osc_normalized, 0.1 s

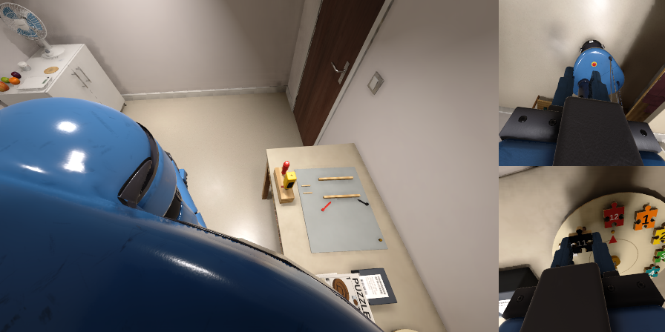R 227 -680 88, 0 0 -100, -82 -57 0, 32. L 221 472 204, 0 0 -100, 64 -77 0, 26. Base. Camera 92 37 947, 44 27 -86, 52 -86 0

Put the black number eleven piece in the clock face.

[-0.001, -0.002, -0.024, 0.000, 0.000, 0.000, 0.38, 0.000, 0.000, 0.000, 0.000, 0.000, 0.000, 0.45, -0.002, -0.001, 0.000]
